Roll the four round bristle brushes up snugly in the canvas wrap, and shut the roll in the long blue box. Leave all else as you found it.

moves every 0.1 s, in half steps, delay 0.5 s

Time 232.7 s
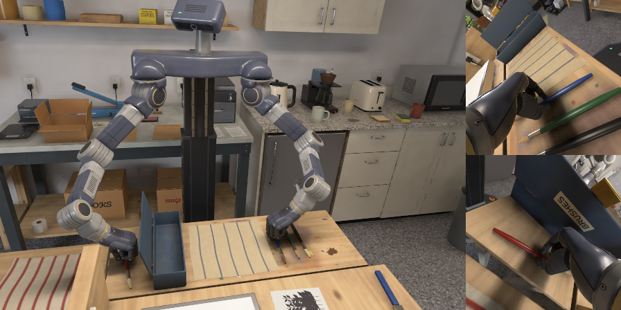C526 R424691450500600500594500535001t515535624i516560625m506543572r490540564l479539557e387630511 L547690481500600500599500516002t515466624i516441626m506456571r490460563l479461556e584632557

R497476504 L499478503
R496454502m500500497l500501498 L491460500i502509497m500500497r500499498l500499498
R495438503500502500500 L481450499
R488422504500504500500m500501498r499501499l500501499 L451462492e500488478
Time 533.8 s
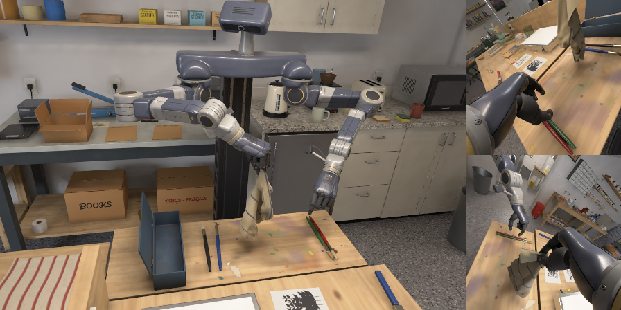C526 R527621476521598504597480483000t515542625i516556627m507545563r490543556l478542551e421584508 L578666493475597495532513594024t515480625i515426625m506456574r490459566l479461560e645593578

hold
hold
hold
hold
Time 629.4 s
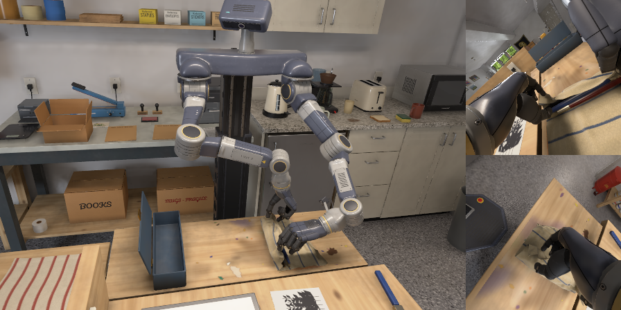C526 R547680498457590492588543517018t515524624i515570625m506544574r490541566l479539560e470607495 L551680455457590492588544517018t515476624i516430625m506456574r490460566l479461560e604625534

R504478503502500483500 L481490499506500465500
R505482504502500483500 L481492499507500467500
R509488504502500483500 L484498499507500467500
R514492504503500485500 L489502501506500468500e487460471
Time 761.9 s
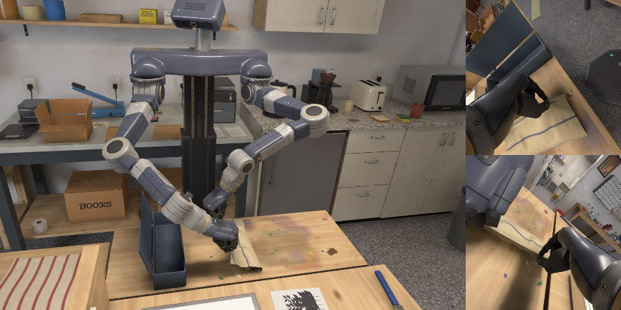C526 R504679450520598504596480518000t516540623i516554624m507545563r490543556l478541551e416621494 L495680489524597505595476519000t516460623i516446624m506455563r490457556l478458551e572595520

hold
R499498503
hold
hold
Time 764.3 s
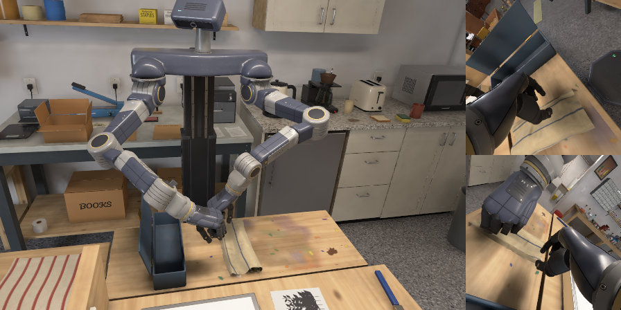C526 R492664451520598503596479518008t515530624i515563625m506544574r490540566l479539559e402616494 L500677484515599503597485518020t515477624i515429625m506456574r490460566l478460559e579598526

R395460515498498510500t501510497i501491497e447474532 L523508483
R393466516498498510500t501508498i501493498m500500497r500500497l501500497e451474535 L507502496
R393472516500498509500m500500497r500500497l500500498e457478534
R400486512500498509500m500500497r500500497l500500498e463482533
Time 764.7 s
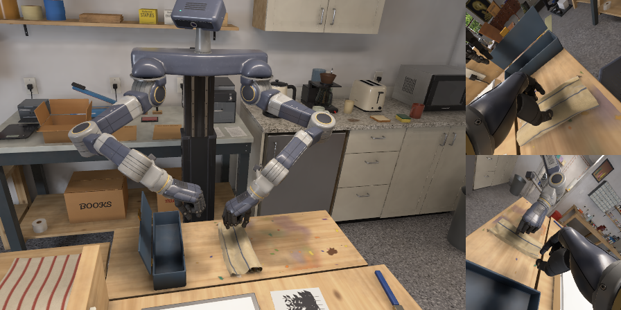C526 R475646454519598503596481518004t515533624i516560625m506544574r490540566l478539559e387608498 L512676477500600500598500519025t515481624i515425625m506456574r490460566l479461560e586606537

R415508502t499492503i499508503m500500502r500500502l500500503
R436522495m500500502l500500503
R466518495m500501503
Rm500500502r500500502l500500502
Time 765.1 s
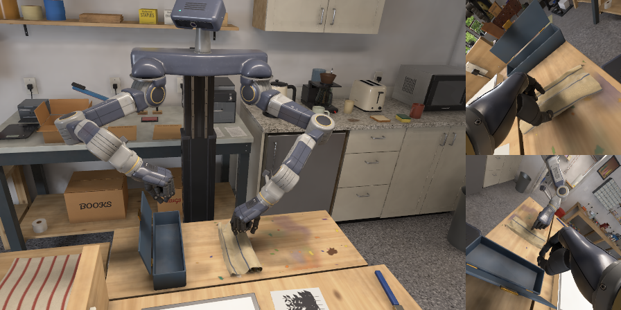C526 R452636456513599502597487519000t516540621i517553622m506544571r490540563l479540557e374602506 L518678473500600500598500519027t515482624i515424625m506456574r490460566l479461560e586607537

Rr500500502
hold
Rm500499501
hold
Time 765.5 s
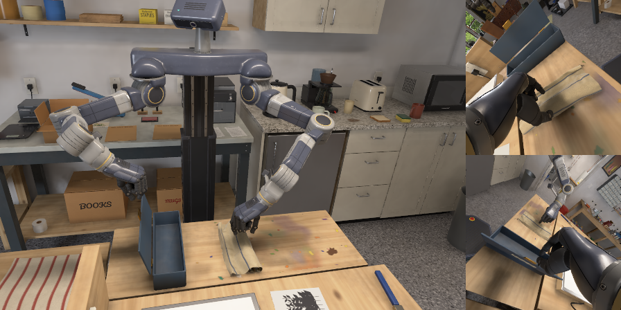C526 R432638457509600502598491520002t515534624i516560625m506544571r490540564l479540558e368602514 L518678473500600500598500519027t515482624i515424625m506456574r490460566l479461560e586607537

hold
R504498503
hold
hold
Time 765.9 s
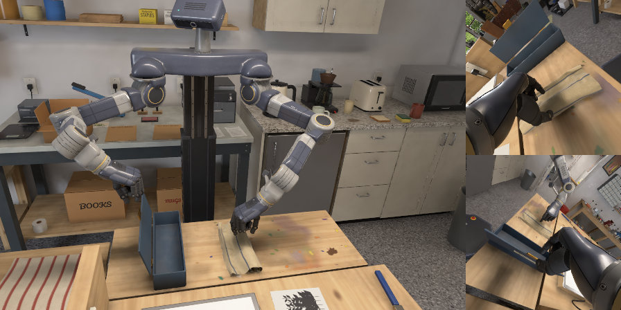C526 R432638457509600502598491520005t515533624i516561626m507544573r490540566l479539560e368602514 L518678473500600500598500519027t515482624i515424625m506456574r490460566l479461560e586607537

hold
L504514503498500510500t500499500i500501500
L505528504496500518500t500495499i500505499m500500499r500500499l500500499
L505530504497500515500t500498500i500503500m500501500r500500501l500499500
L504524503499500507500t500497500i500503500m500500499r499500500
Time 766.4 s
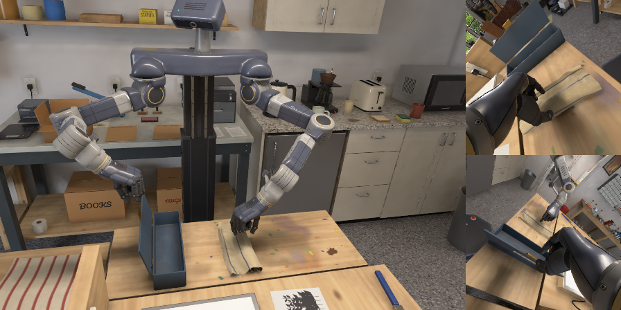C526 R432638457509600502598491520004t515533625i516561626m507543574r490540566l479539560e368602513 L518678473500600500598500519027t515482624i515424625m506456574r490460566l479461560e586607537

L501522502499500503500t500501501i500499501m500500501r500500501l500500501
L499518503
L499510503t500501500
hold
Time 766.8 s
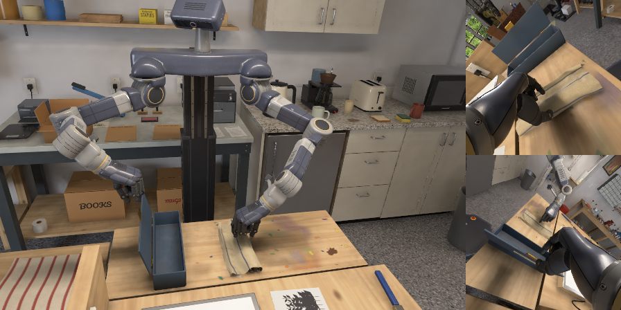C526 R432638457509600502598491520004t515533625i516561626m507543574r490540566l479539560e368602513 L518682473492600498598508519023t515480624i515427625m506456574r490460566l479461559e586613540

L501500502
Lt500499500i500502499
Lt500495500i500507499m500500499r500500499l500500499
Lt500498500i500503500
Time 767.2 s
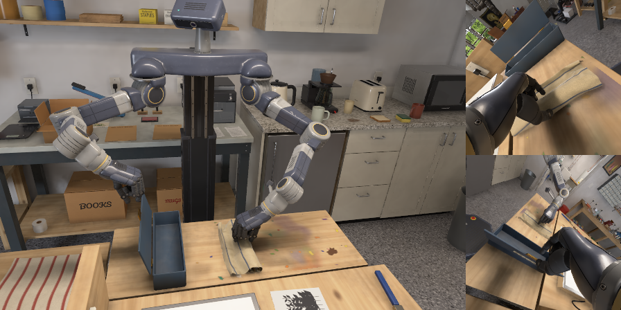C526 R432638457509600502598491520004t515533625i516561626m507543574r490540566l479539560e368602513 L518686473490599498598511519024t515480625i515426626m506457575r490460566l479461560e584617542

Lt500496500i500504500
Lt501492499i501508499m500500497r500500497l500500498
Lt501490498i501510498l501500497
Lt501490498i501509498m500500497r500500497
Lt500493498i500506498m500500497r500500497l501499497
Lt500495499m500500497r500500497
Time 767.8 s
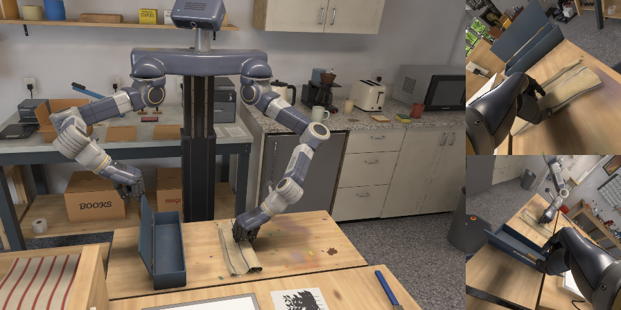C526 R432638457509600502598491520004t515533625i516561626m507543574r490540566l479539560e368602513 L518687473490599498598510519019t515477624i515430625m506457574r490460566l479461559e584618542

Lt500495499i500505499m500500497r500500497l500500498
Lm500500497r500500497l500500498
Lt500494499i501505499m500500497l500500498
Li501506499m500500497r500499497l500499498
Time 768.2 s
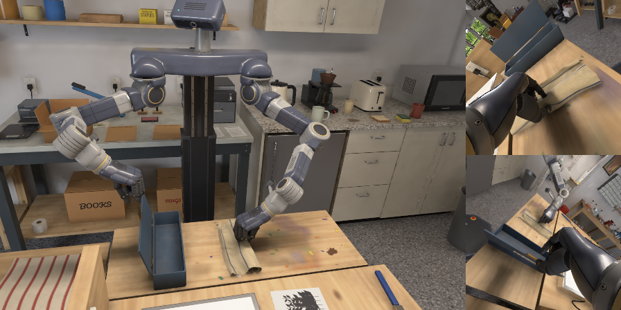C526 R432638457509600502598491520004t515533625i516561626m507543574r490540566l479539560e368602513 L518687473490599498598510519007t516469623i516438624m507457571r490460563l479461557e584618542

Lt500493499m500500497l500499498
Li501507498m500499498
Lt501492498m500499498r499499499l500499499
Li501508498
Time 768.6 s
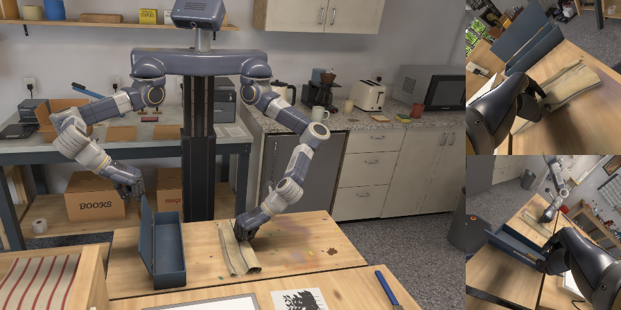C526 R432638457509600502598491520004t515533625i516561626m507543574r490540566l479539560e368602513 L518687473490599498598510519006t516468623i516439624m507456567r491460560l479460554e584618541

Lr499498499
Lt500498500i499500500m499501511r500501509l501502508
Lt500493499i500505499m500501509r500501508l501502506
Lt500500501i500499500m500500510r500501509l500502507
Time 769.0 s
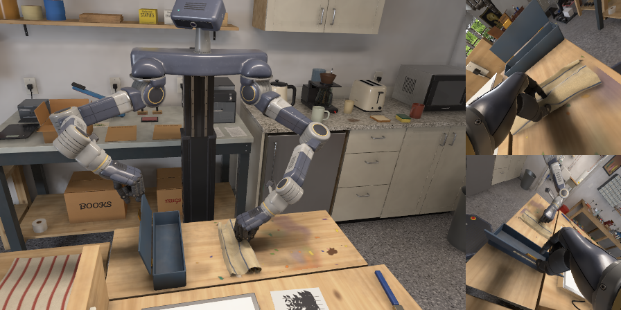C526 R432638457509600502598491520004t515533625i516561626m507543574r490540566l479539560e368602513 L518687473490599498598510519006t515468624i516439625m507456564r491459557l478459552e584618542

Lt500496499i501504499m500500503r500500502l500500502
Lt501491497i502509497m500500498r500500498l500500499
Li501510497
Lr500500497l501499497
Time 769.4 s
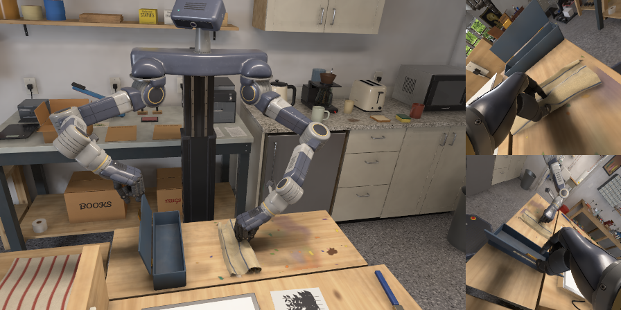C526 R432638457509600502598491520004t515533625i516561626m507543574r490540566l479539560e368602513 L518687473490599498598510519006t515468624i516439625m507456564r490458558l478459552e584618542

Lm500500497r500500497
Lm500500497l501499498
Lm500500497r500500497l500500498
L501494502m500500497l500500498
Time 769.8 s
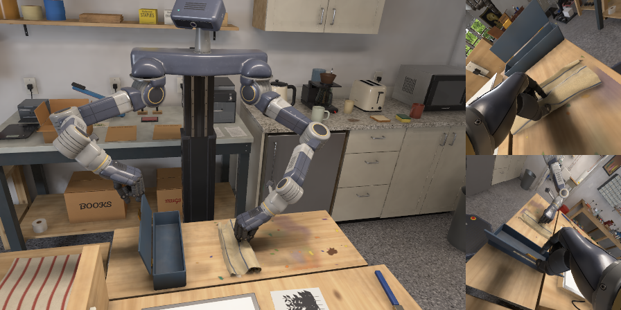C526 R432638457509600502598491520004t515533625i516561626m507543574r490540566l479539560e368602513 L518687473490599498598510519005t515467624i516438625m507457572r490459564l478461558e584618541

L501486502m500500497r500499497l500500498e504488495
L499478503m500500497l500499498
L499472503i501505499r500499498l500499498
L494466501m500499498r500499498
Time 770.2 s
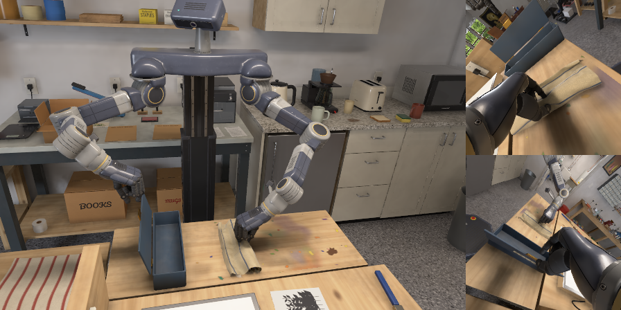C526 R432638457509600502598491520004t515533625i516561626m507543574r490540566l479539560e368602513 L518687473490599498598510519005t515468624i516439625m507456568r490459561l479460555e584618542

L491462500l500499499
L482462500t500497499r500499499
L471464497502500499500t500496499i500503499r499499499e495474478
L460466496501498497500e490472469
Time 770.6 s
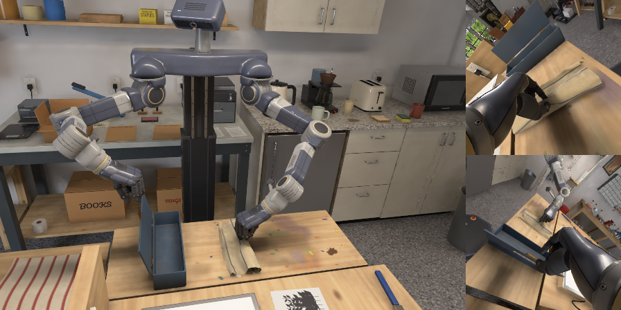C526 R432638457509600502598491520004t515533625i516561626m507543574r490540566l479539560e368602513 L518684473490599498598510519000t516461622i517445623m507456565r490459558l479460553e585616541

L455470496e488474468
L452470496501500497500e483478468
L454470495501500497500e480478466
L454472495501498497500
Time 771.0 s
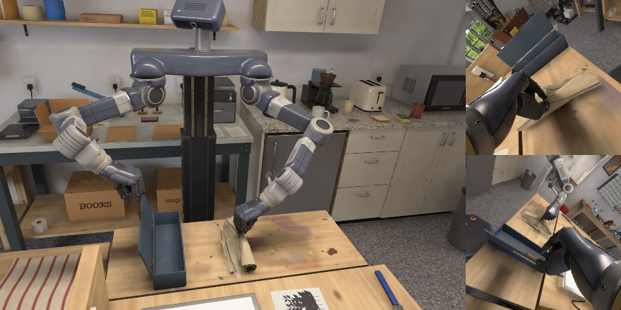C526 R432638457509600502598491520004t515533625i516561626m507543574r490540566l479539560e368602513 L515676473490599498598510519000t516461622i517446623m507455563r490458556l478458551e586611539

L454476495501498497500
L454480495499500498500
L454486495
L456492494e472490472
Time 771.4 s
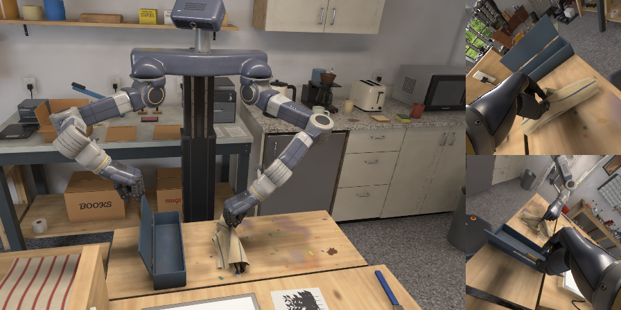C526 R432638457509600502598491520004t515533625i516561626m507543574r490540566l479539560e368602513 L507670472492600499598508519000t516461622i517446623m507455563r489457556l478458551e584606534

L459496495
L461498494
L461498494
L474498498
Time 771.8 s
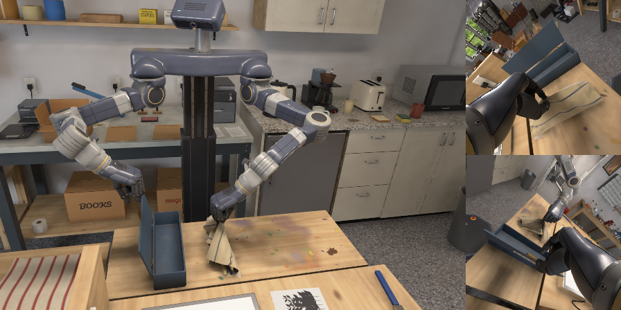C526 R432638457509600502598491520004t515533625i516561626m507543574r490540566l479539560e368602513 L496665470494600499598506520000t516461622i517446623m507455563r489457556l478458551e579602527

hold
hold
hold
hold
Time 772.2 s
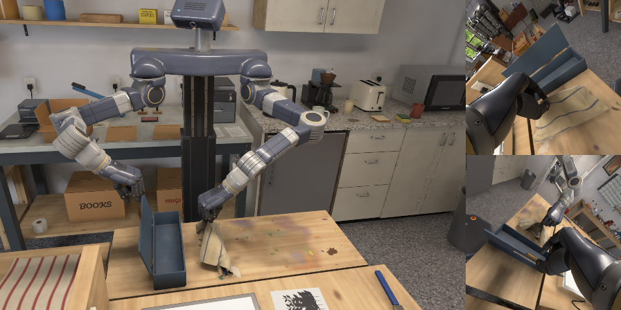C526 R432638457509600502598491520004t515533625i516561626m507543574r490540566l479539560e368602514 L487664468494600499598506520000t516460622i517446623m507455563r489457556l478458551e573601521

hold
L502500504
L504500503
hold
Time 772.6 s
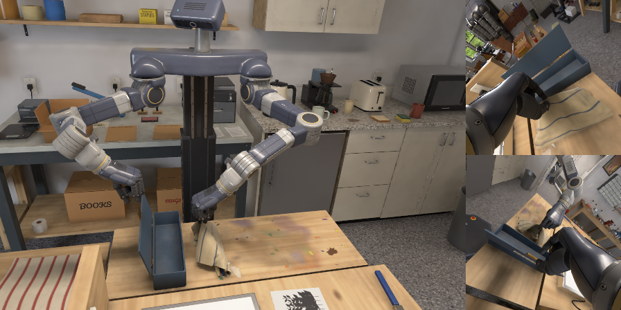C526 R432638457509600502598491520004t515533625i516561626m507543574r490540566l479539560e368602514 L483664467494600499598506520000t516460622i517446623m507455563r489457556l478458551e571601520

hold
hold
hold
L522496507499500503500
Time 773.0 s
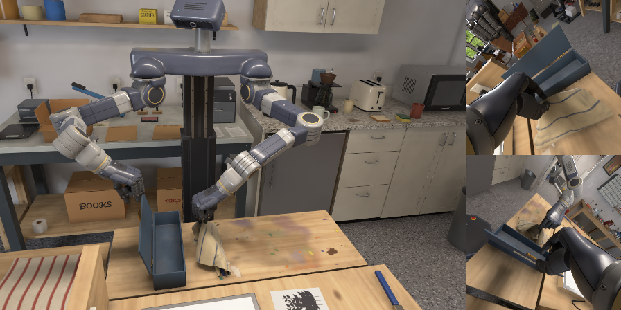C526 R432638457509600502598491520004t515533625i516561626m507543574r490540566l479539560e368602514 L484664467494600499598506520000t516460622i517446623m507455563r489457556l478458551e571601520

L541494510498500505500
L550492510499500507500e535510531
L549494511497502508500e532508531
L548498509497502508500e529518534
R506496503 L548500509499502507500e526526536
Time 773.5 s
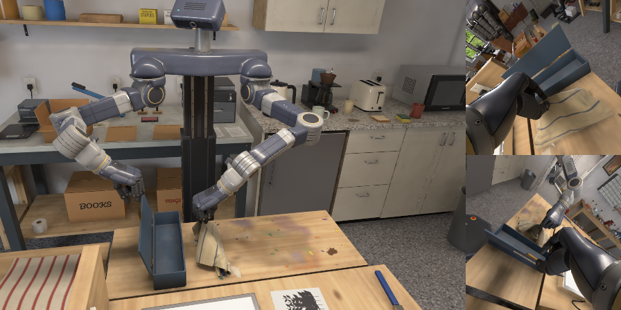C526 R432638457509600502598491520004t515533625i516561626m507543574r490540566l479539560e368602514 L484664468494600499598506520000t516460622i517446623m507455563r489457556l478458551e571601520

R533486512 L549504511498502510500e524526537
R565480525e511488483 L547508512498500510500
R577490539 L547512512498500510500
R576506550 L547514512498500510500
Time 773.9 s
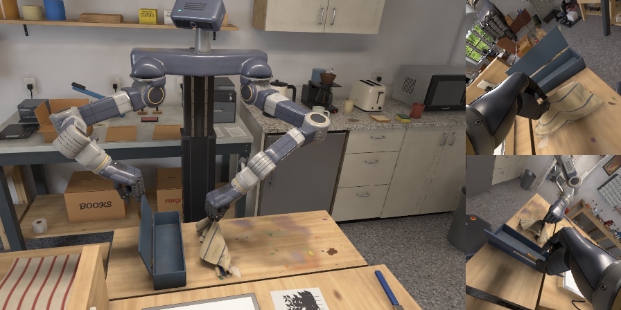C526 R432638457509600502598491520004t515533625i516561626m507543574r490540566l479539560e368602514 L496663469488599497597513519000t516460622i517446623m507455563r489457556l478458551e580604529

R572516555e509516495 L544516511498500510500
R568522552t500498500i499502500e510512493 L543518509498500510500
R566532544e515518490 L541522510498500510500
R565540538t500496500i499504500e520524487 L537524510499500507500
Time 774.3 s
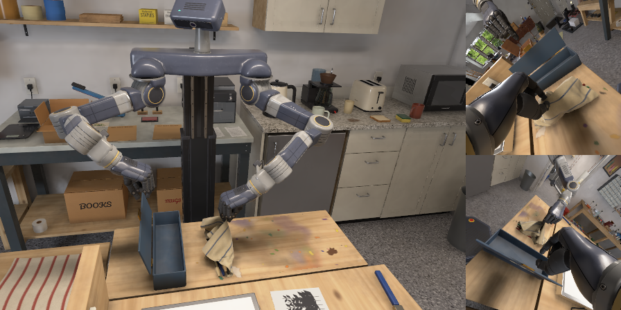C526 R441635460508600502598491520004t515533625i516561626m507543574r490540566l479539560e369601512 L504664471482598496596519519000t516460622i517446623m507455563r489457556l478458551e584608535

R561548529e524524485 L534526509499500507500
R555554523500502500500t500497500i500503500 L533528507498500510500
R551556520t500497500i500503500 L531528507497500508500
R553556519t500497500i500503500 L527530508499500507500
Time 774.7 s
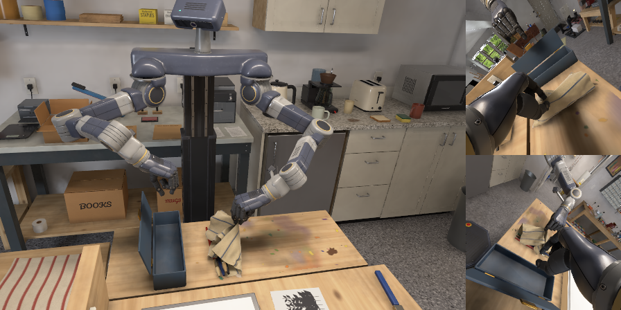C526 R457640471508600502598492520005t515532625i515562626m507543574r490540566l479539560e370603511 L513668473474596495595527518000t516460622i517446623m507455563r489457556l478458551e587615543

R553556519t500496500i500504500 L524530508498500505500
R548554518497502499500e529522487 L522528507500500504500
R529532512 L519526506499500503500
L514526504
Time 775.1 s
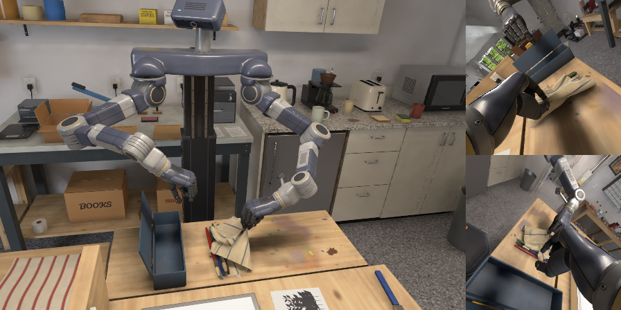C526 R470651476508600502598492519011t515528625i515565625m507543574r490540566l479539560e375608508 L521674474467594494593533518000t516460622i517446623m507455563r489457556l478458551e587621549

R499500503 L514526504e495504496
L510524506
L506514503
hold
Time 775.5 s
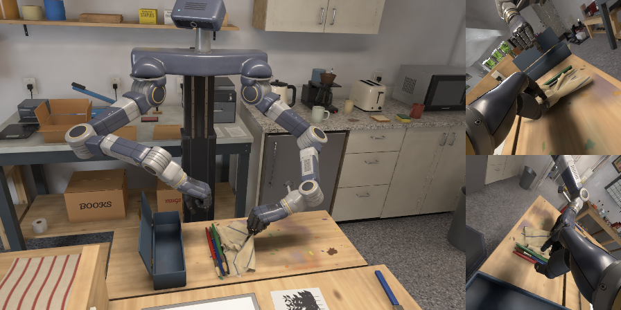C526 R481663480508600502598492519016t515524625i515569625m507543574r490540566l479539560e382614505 L526681475463593493591537518000t516460622i517446623m507455563r489457556l478458551e585626552

hold
hold
hold
hold
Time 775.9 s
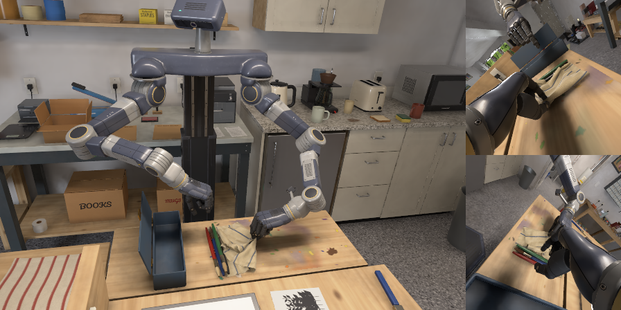C526 R481663480508600501598492519017t515524625i515569625m507543574r490540566l479539560e382615505 L529686476463593493591538518000t516460622i517446623m507455563r489457556l478458551e584627553

R498498501 L498498501
hold
L498498501
hold
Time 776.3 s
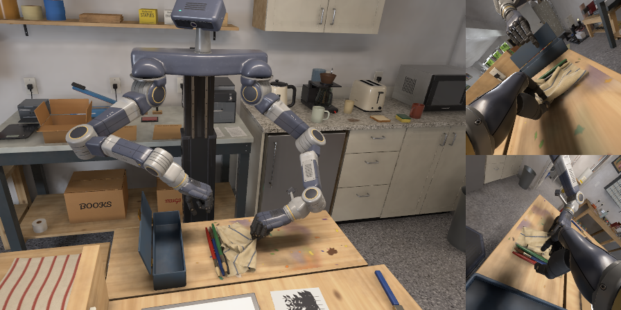C526 R481663480508600501598492519017t515524625i515569625m507543574r490540566l479539560e382615505 L529686476463593493591538517000t516460622i517446623m507455563r489457556l478458551e584628553

hold
hold
hold
L502500504
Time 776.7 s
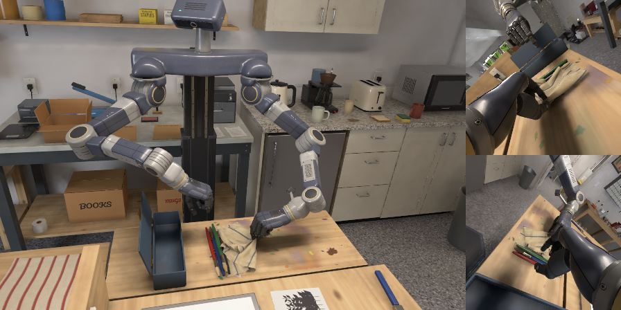C526 R481663480508600501598491519017t515524625i515569625m507543574r490540566l479539560e382615505 L529686475463593493591537517000t516460622i517446623m507455563r489457556l478458551e584628553

L504502503t500499500i500501500m500500502r500501502l500501501
R502502504 Lt499506501i499494501m499501507r501502506l501501503
R513510507498500505500 L501500502t499510502i498490502l501502507
R528520510498500513500t500501500 L502496504t499510502m499501509l501502506
R535524511497500515500 L504480503t500508501i499492501r500500502
R535526511497500515500i499499500 L504462500r500500502l500501503
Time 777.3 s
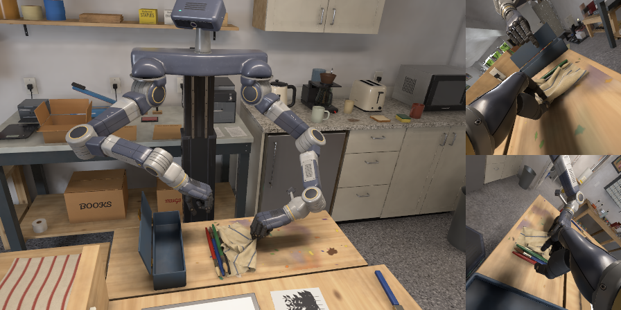C526 R481663480508600501598492519017t515524625i515569625m507543574r490540566l479539560e382615505 L529687475463593493591537518000t516461622i517446623m507455563r489458556l478458551e584628553

R536526513497500515500i500499500 L498454492501500497500t500504500i500496500
R536524513496500514500 L488456481502500495500t500503500i500497500r500500502e508470473
R533524512496500514500e551488473 L474468464503500492500r500500502e498468454
R531524511498500513500e550488476 L466482452501500488500t500502500e483472439
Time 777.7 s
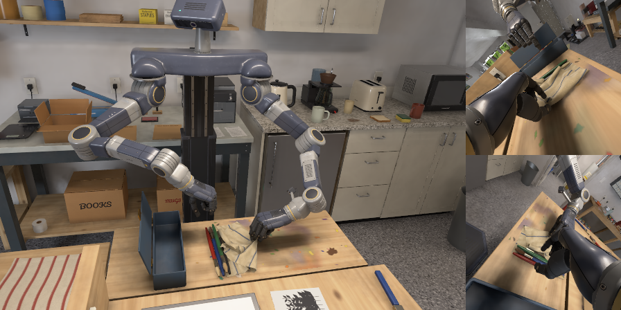C526 R485666481502600500598498519017t515524625i515569625m507543574r490540566l479539560e386614502 L530686476463593493591537518008t515470624i515437625m506457572r490459562l479461557e584628553

R519514506 L463488447502500487500r500500502
R504504503499500503500 L465488446502500487500i500499500
L463488447501500486500
L463488452500500487500
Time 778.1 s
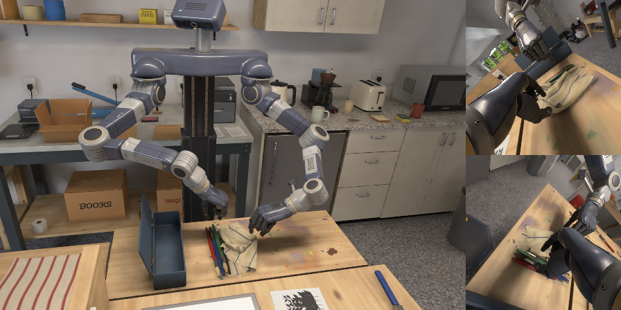C526 R493672483491600498598509519016t515525625i515568626m507543574r490540566l479539560e396612495 L529677472466594494592535518014t515474624i515432625m506457574r490459564l478461560e586623551

R499498503499500498500 L476492472
hold
hold
L502498504500500500500
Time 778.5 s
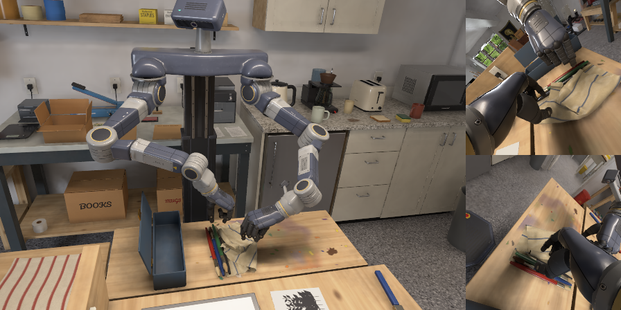C526 R496675484486599498597515519016t515525625i515568626m507543574r490540566l479539560e403610492 L520675459476597496595524518016t515475624i515431625m506457574r490460566l478461560e580616534

hold
hold
R473488483502508490500
R450476465505516479500 L498500505500498500500
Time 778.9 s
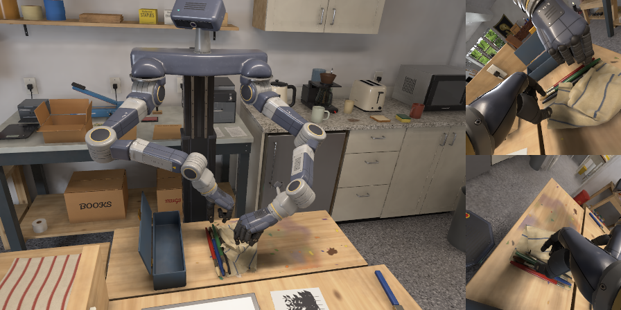C526 R496675484486599497597514519016t515525625i515568626m507543574r490540566l479539560e403610492 L518674455479598496596521518016t515475624i515431625m506457574r490460566l478461560e577614530

R441470457505518475500 L499500523501492502500t500495499i500505499m500500499r500500499l500500499e519500519
R444472455505518475500 L499498541504484503500t500498500i499502500m500499500r499500500l501500500
R462480445503514480500e464516530 L500498547504480503500t500496499i500503499r500500499l500500499
R482490440501510486500e496510509 L498500548502482504500t500500501i499500501m500500501r500500501l501500500
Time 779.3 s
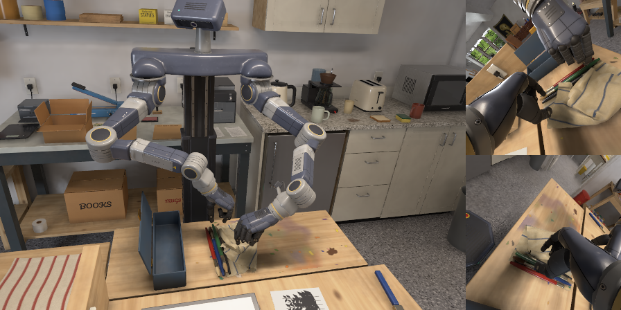C526 R494674482489599498598511517016t515525625i515568626m507543574r490540566l479539560e400611493 L518674455479598496596521518016t515475624i515431625m506457574r490460566l478461560e577614530

R503498437501506493500e521506489 L493504547502486504500t500498500i500503500r500500499
R515506438e539500475 L487506543504488503500t501494499i501507499m500500497r500500497l500499498
R520508440 L479508538502492504500t500501500i500500499m500499500r499500500l500500501
R518506443 L473508535501494502500i500498500m500500501r500500501l500500501
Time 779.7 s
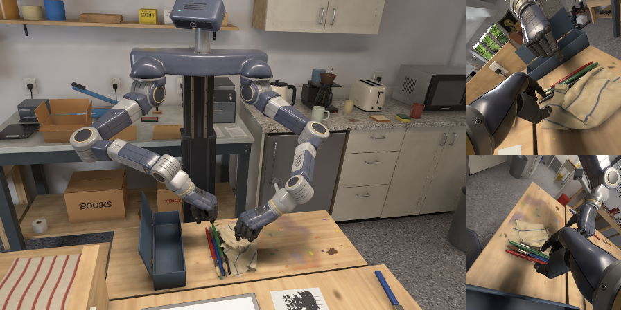C526 R484668472507600502600493504016t515525625i515568626m507543574r490540566l479539560e386616503 L517674462478598496593522528013t515473624i515433625m506456574r490460566l479461559e583615538

R512502467 L469510532m500500502
L468510530
L468510530
L469510527e497504499
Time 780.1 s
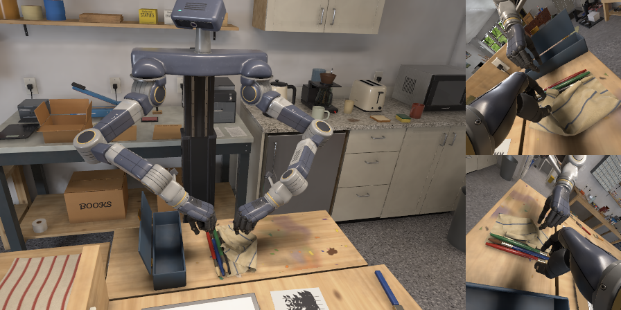C526 R486669458510599502599490501016t515525625i515568626m507543574r490540566l479539560e393616499 L515675471476597495590524537007t515469623i516438624m506456572r490460564l479461558e588617546

L482506516e498500496
Le498500496
hold
hold
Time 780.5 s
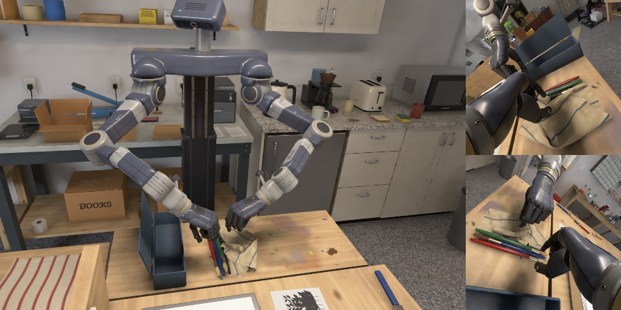C526 R488670453510599502599490501016t515525625i515568626m507543574r490540566l479539560e396616497 L509677476476597495589524538013t515473624i516434625m506456574r490460566l479461560e588618548

L492512506498504501500t500501500i499498500
L488526511498506501500t500502500
L488530511
L493528508499502498500
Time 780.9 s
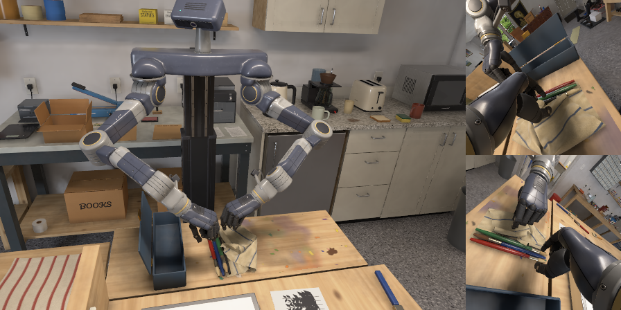C526 R487670453510599502599490501016t515525625i515568626m507543574r490540566l479539560e396616497 L506679479476597495589524538013t515473624i516434625m506456574r490460566l479461560e588618548

L496524505i500499500e491510496
L497520504t500497500i500502500e491510496
L498512501t501496499i501504499l500500499e494508497
L500506500t500497500i500502500l500500499e496504497
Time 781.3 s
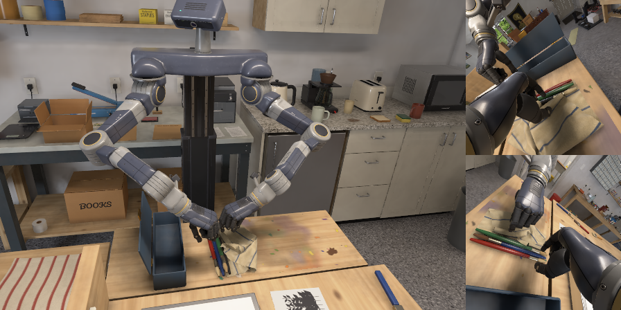C526 R487670453510599502599490501016t515525625i515568626m507543574r490540566l479539560e396616497 L504683480476597495590524536015t515474624i515433625m506456574r490460566l479461560e586622549

L501502502t500499500l501500500e496502497
Lt500496500i500503500m500500499r500500499l500500499e497502499
L501502502t500497500i500504500m500500501r500500501l500500501
Lt500497500m500500501
